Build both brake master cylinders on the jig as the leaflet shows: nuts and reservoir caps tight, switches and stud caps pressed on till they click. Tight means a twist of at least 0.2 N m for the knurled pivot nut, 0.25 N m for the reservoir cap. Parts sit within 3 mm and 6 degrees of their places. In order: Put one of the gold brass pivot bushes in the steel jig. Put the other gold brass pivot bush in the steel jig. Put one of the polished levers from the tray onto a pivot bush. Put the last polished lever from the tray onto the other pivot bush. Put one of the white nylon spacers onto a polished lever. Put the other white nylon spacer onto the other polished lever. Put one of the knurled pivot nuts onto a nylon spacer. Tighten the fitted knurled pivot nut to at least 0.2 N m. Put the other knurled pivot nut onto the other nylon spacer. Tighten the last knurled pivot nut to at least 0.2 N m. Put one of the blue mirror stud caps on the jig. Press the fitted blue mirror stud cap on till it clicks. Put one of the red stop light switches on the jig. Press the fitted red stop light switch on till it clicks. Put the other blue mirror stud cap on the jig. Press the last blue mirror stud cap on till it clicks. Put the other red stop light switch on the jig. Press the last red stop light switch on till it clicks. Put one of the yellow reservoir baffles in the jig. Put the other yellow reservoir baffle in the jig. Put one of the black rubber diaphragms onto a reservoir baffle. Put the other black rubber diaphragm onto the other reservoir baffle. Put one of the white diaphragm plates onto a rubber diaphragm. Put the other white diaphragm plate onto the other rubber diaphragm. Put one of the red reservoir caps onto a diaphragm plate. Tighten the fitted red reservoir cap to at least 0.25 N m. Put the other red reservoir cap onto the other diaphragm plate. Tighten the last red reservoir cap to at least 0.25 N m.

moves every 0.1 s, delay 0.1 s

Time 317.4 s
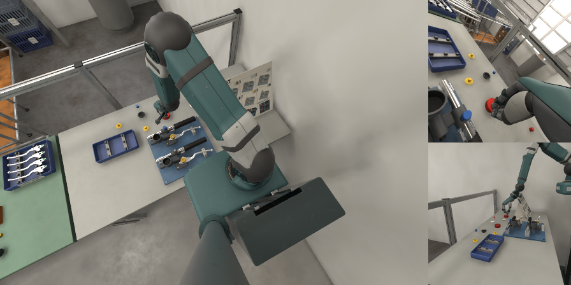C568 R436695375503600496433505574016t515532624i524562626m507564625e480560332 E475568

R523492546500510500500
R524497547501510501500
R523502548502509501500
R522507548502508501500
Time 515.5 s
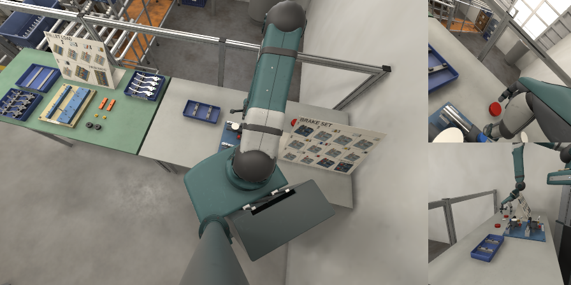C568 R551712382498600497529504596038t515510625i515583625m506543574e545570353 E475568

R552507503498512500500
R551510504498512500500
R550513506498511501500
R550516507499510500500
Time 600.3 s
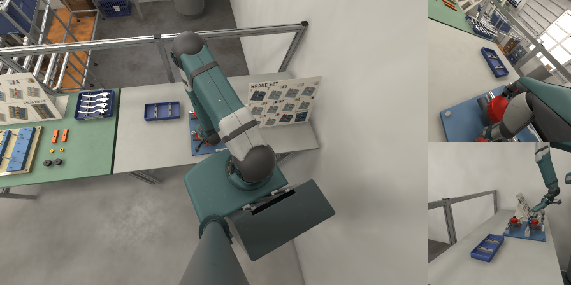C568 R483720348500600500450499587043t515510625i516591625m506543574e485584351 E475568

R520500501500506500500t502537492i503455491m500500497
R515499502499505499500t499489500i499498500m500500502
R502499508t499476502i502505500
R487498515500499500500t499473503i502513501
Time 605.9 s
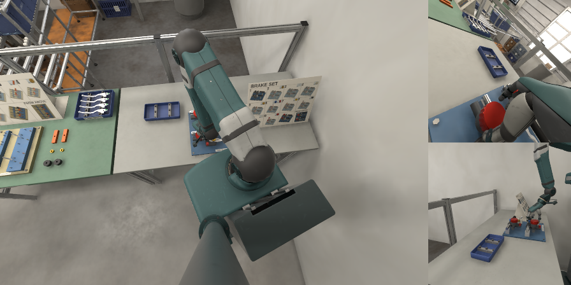C568 R477721352500600500446500584047t513502624i515585625m506543574e482582349 E475568

R488499496500496500500t503510501
R501499488t501510500
R512500482t500509500
R517500483500502501500t499502500
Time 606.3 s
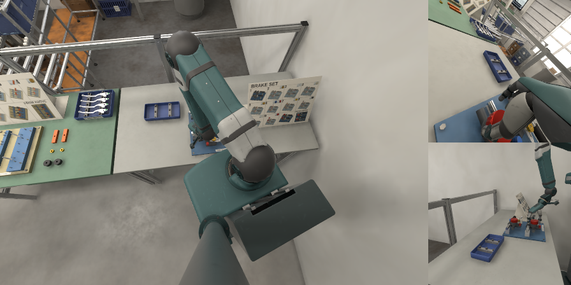C568 R475720348501600500443501582037t517512624i515585625m506543574e480583347 E475568

R517500491500503500500t498497500
R515500503500505500500t498495500
R515500508500506500500
R518500508500506500500t500498500i499493501
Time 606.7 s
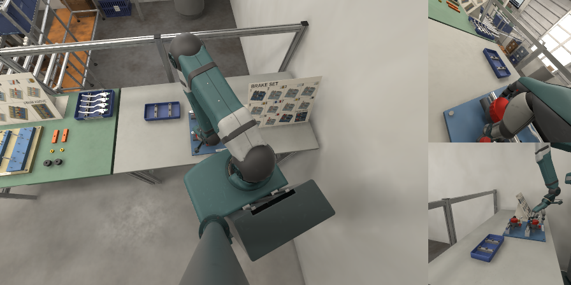C568 R482720347500600500448500585044t515509625i516592625m506543574e484585350 E475568

R519501505500506500500i499491501
R519500502500506500500i499489501
R513500505499505500500i500488500
R499501513i501489500
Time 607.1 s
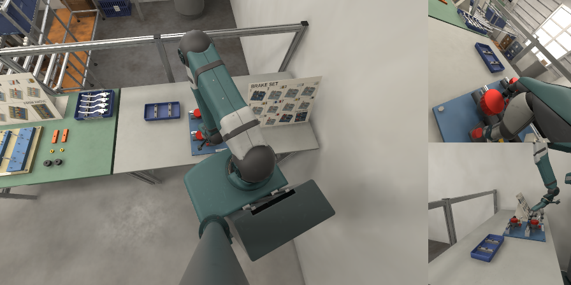C568 R487720350500600500455500589042t515508625i514586626m506543574e489585354 E475568

R488501518500499500500
R483501517500497500500i501501500
R484500509500496500500i500505500
R486499498500495500500i500505500
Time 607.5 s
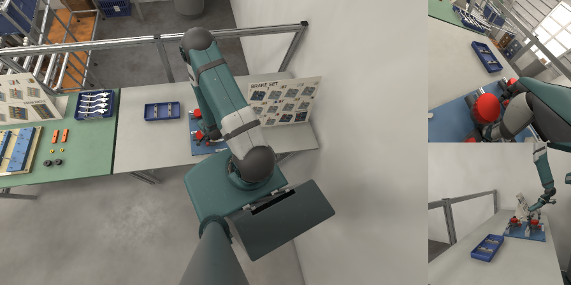C568 R482721355500600500453500588041t514506624i515581625m506543574e488583352 E475568

R486499492500495500500
R484499491500495500500t504506500i500502500
R483499493500495500500t505507500i500501500
R483499497501495500500t505508500
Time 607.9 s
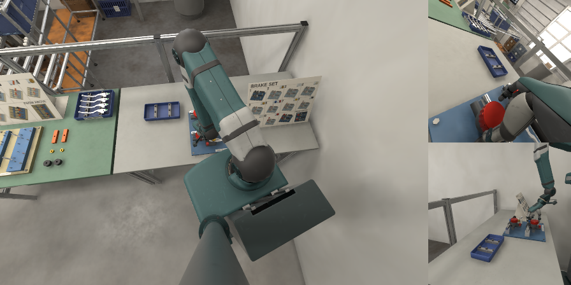C568 R477721352500600499446501584046t513503624i515585625m506543574e482582349 E475568

R489499495501496501500t503509500
R501499487t501509500
R512499482500500500500t500507500
R517500483499501500500t499500500
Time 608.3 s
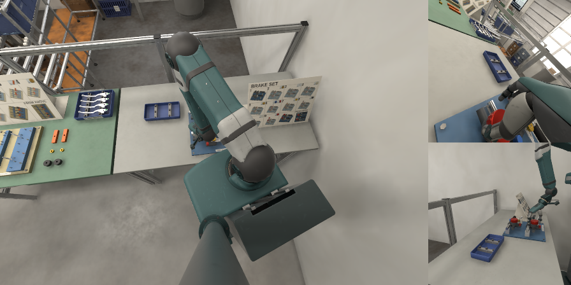C568 R475720348500600500443500582038t517511624i515585625m506543574e480584348 E475568

R516500492500503500500t498497500
R514501503500505500500t498496500
R515501508499506500500i499496500
R518501508499507500500i498493500
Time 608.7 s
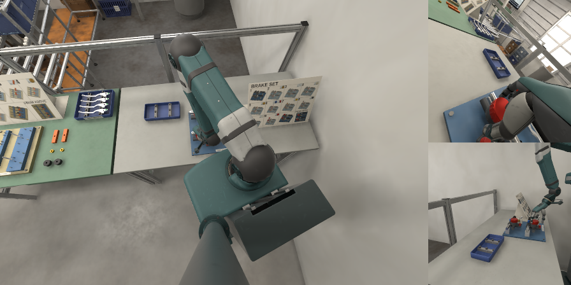C568 R481720347500600500448500585044t515509624i516592625m506543574e484585350 E475568

R520501505500506500500i498490500
R520501501500506499500i499488501
R513501504500505499500i500488501
R500501512500502500500i501488501
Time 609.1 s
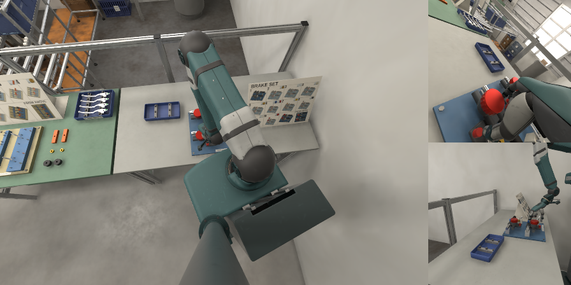C568 R487721349500600500455500589042t515508624i514586625m506543574e489586354 E475568

R488500518500499500500i501492500
R483500517500497500500i501500500
R484500509500496500500i501505500
R486499499500495500500i500506500
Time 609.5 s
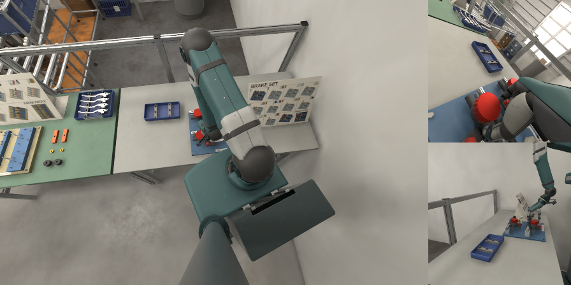C568 R482721355500600500452500588041t514507624i515581626m506543574e488583352 E475568

R486499492500495500500
R484500492500495500500t504504501
R482500494500495500500t504505501
R482499498500495500500t504507501
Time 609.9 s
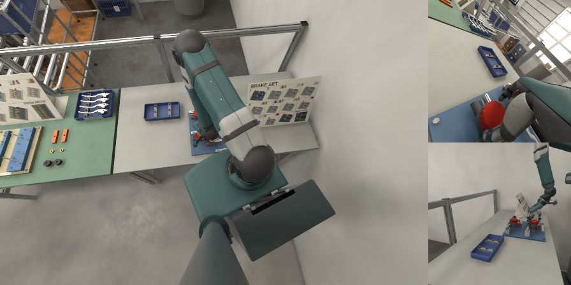C568 R476721352500600500445500584047t513502624i515585625m506543574e482583349 E475568

R488499496500496500500t504509501
R501499488t501509501
R512500482t500509500
R516500483500502501500t499502500
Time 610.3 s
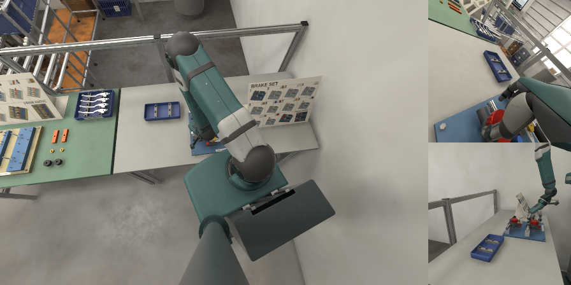C568 R475721349501600500442500582039t517510625i515585625m506543574e480584348 E475568

R516500491500503501500t498498499
R515500502500505500500t498496500
R515500508500506500500
R518500509500507500500t500498500i499494500
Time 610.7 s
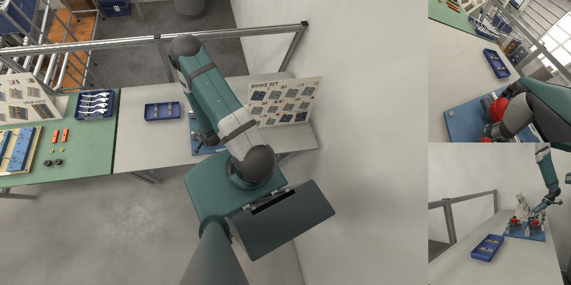C568 R481721347500600500447499585043t515509625i516591625m506543574e484585350 E475568

R520500506499507499500i498491500
R520500502499506499500i499489501
R513500504500505499500t500497500i499492501
R500501513500502500500
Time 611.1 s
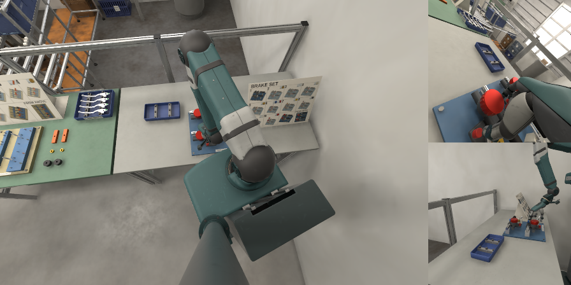C568 R487721349500600500454500589043t515508625i514589625m506543574e489586354 E475568

R492501516i501497500
R494500511i501502500
Rt500499500i501504500
hold
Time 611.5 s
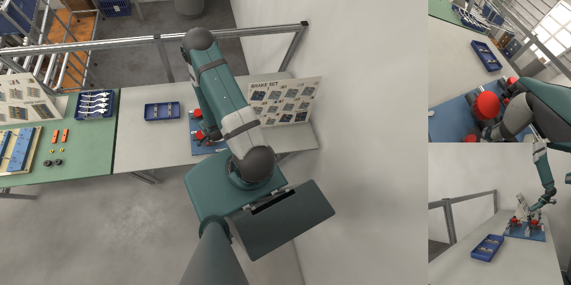C568 R485721354500600500455500589044t515506625i515586626m506543574e490584353 E475568

hold
R492500495500497500500
R486500491500494500500
R486499491500494500500
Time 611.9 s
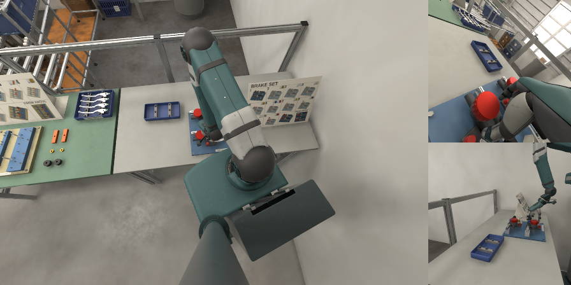C568 R483721353500600500453500588046t515505625i515588626m506543574e487584352 E475568

R490499493500496500500
hold
hold
hold
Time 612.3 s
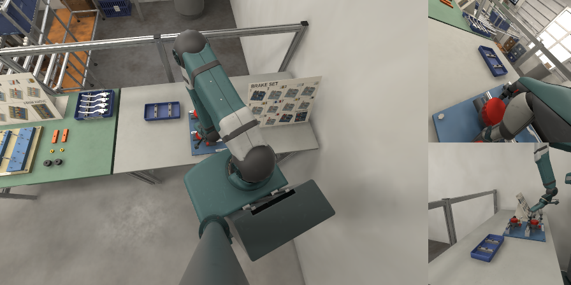C568 R480721350500600500448500586046t515505625i515588626m506543574e484584350 E475568

Rt500504500i500497500
hold
Ri500497500
Rt500503500i500496500
Rt500503500
Rt500503500i500496500
Rt500503500i500496500
Rt500503500i500496500
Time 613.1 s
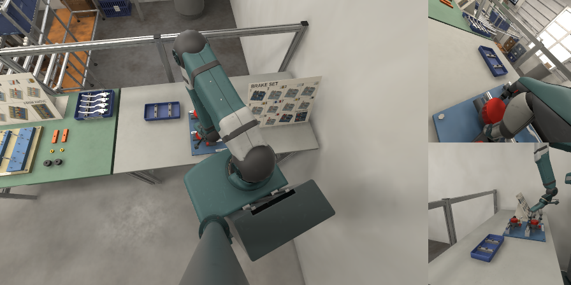C568 R480721350500600500449500586035t515512625i515581626m506543574e484584350 E475568

Rt500503500i500501500
Rt500503500
Rt500499500i500499500
Rt500507499i500491499m500500499
Rt501515498i501483498m500500497
Rt501520496i502479496
R500500500499502502500t501519497m500500497
R499501500498506504500t501521496i502478496m500500497
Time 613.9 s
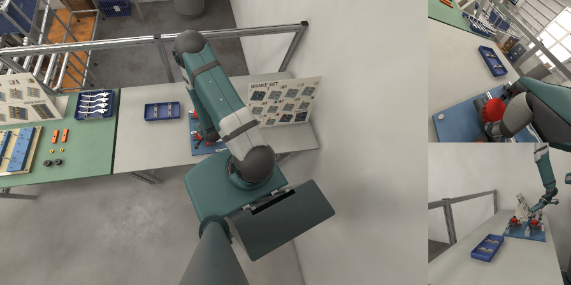C568 R480721350499600499450500586031t515516624i515579625m506543571e484584351 E475568

R499501500497510506500m500500497
R500501500497511507500m500500497
R501501500497512508500t505521496m500500497
R501501500497512508500
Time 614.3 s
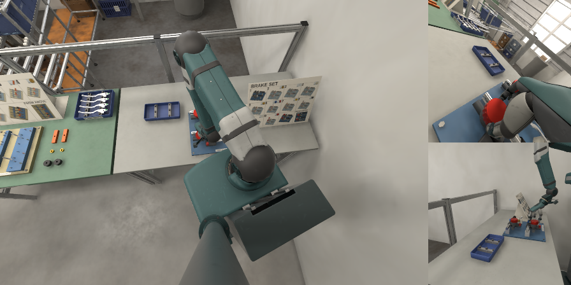C568 R479721350491599496461500592031t511516624i515579625m506544568e485585351 E475568

R501501500498509506500t508521496m500500497
R501501500
hold
R500501500500501500500t508520497m500501498
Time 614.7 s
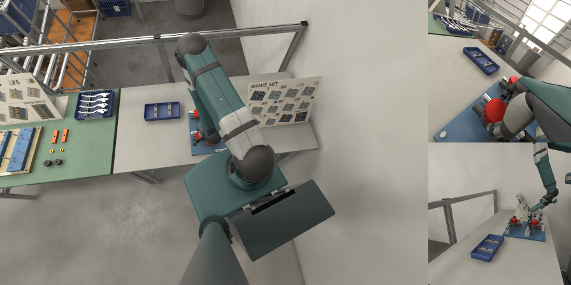C568 R479721350484599495470500596031t512516624i515579625m506544564e485587352 E475568

hold
hold
R501501500499505503500
R502501500498509506500
R502501500498507505500
